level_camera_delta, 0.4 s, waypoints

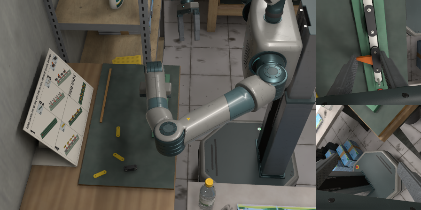R 110 1391 1482, 5 73 -68, -48 61 63, 128. L -48 1451 1094, 1 100 0, 100 -1 -7, 47. Base. Camera 1496, -2 79 61, 100 3 0

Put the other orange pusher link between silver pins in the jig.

L500502500500500500492 B500500500
